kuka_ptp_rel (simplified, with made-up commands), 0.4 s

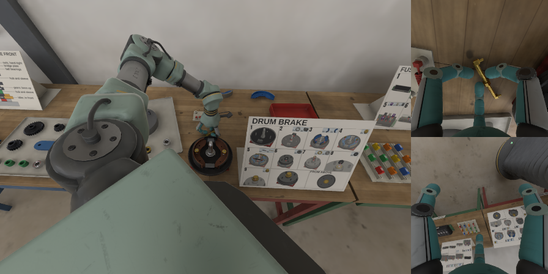R joints -10 123 25 108 -91 110 83, 362 -405 458, 0 0 -100, 0 100 0, 142, tips 0 -82 147, 71 41 147, -71 41 147. L joints 82 59 -124 92 -113 58 -72, 431 419 9, -1 0 -100, -6 -100 0, 23, tips 0 20 133, 17 -10 133, -17 -10 132. Torso joints 490. Base. Head 48 54. Camera 74 54 676, 39 44 -81, 74 -67 0

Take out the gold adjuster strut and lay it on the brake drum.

L: PTP_REL {A1 -0.51, A2 -0.19, A3 0.07, A4 -0.34, A5 0.01, A6 -0.44, A7 0.14}
L: GRIP(23.5)
